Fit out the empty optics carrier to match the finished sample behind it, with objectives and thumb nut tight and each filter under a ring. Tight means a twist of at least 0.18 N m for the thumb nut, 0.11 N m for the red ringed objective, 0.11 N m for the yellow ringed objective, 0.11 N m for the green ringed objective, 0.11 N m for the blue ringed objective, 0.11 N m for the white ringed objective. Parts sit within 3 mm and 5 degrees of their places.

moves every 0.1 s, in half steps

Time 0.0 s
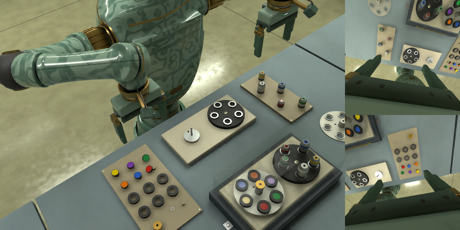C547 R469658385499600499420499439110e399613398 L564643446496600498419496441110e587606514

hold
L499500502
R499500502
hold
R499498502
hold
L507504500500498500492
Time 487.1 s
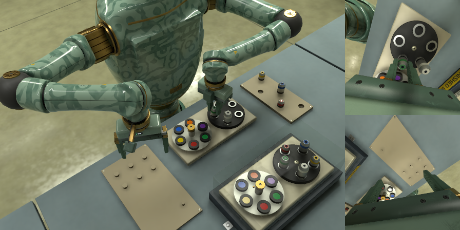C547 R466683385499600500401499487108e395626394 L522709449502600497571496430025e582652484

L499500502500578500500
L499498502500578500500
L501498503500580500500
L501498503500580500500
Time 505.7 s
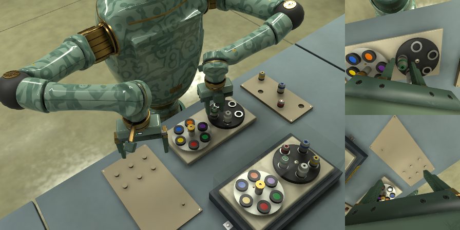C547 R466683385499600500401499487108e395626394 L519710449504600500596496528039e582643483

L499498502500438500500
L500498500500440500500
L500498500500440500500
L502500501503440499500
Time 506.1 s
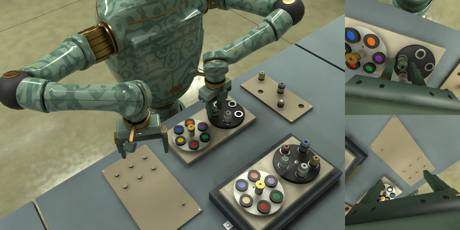C547 R466683385499600500401499487108e395626394 L518709448503600502573496568039e581639482

L499500502502438501500
L499498502500438500500
L500498500500440500500
L500500500500440500500
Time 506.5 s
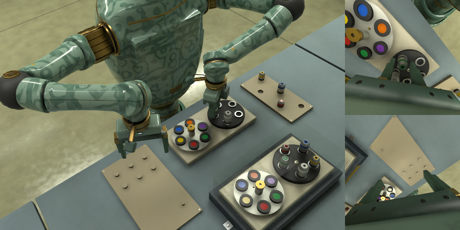C547 R466683385499600500401499487108e395626394 L518710447501600504535496594039e580635482

L500500500500440500500
L499498502500440500500
L499498502500438500500
L499498502500438500500
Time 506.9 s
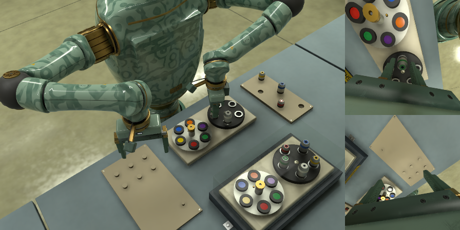C547 R466683385499600500401499487108e395626394 L518710446500600504489496599039e579631481

L500498500501452498500
hold
L500500500500496500500
hold
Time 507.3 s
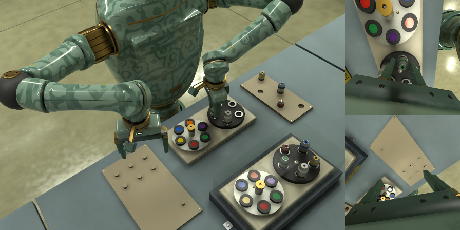C547 R466683385499600500401499487108e395626394 L518710445499600504474496596039e577629481

hold
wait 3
L499498502500500500493
hold
L499500502500500500493
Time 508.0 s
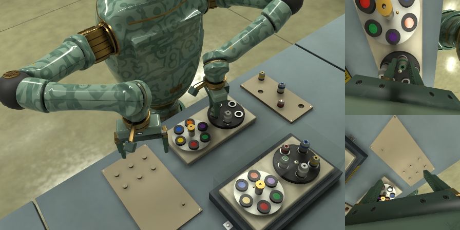C547 R466683385499600500401499487108e395626394 L518709445499600504474496596032e578629481

hold
L500500500500500500493
hold
hold
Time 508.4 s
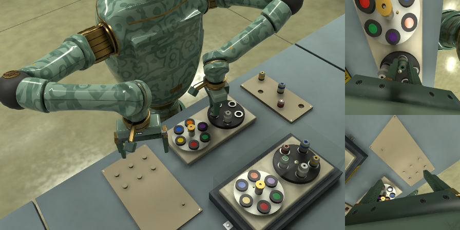C547 R466683385499600500401499487108e395626394 L518710445499600504474496596025e578629481

hold
L500498500500500500493
L500498500500500500504
hold
hold
hold
hold
hold
hold
hold
hold
hold
L499498502
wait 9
L499498502500518500500
L499498502500550500500
L499498502500572500500
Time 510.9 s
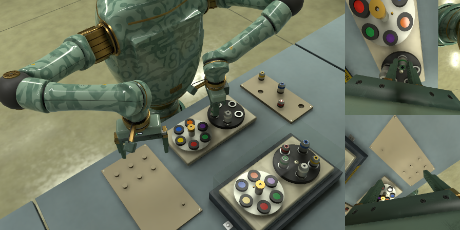C547 R466683385499600500401499487108e395626394 L518710446500600504490496599025e578630481

L499500502500496500500
hold
hold
hold
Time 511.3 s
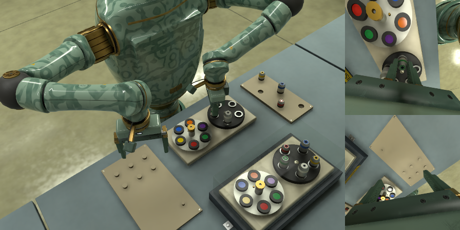C547 R466683385499600500401499487108e395626394 L518710446500600504489496599024e578630481

hold
L499500502500500500515
hold
L500498500
L500498500
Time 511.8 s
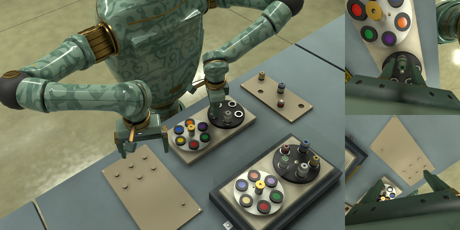C547 R466683385499600500401499487108e395626394 L518709446500600504489496599039e578630481

hold
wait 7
L500500500500498500500
hold
L501498503500498500500
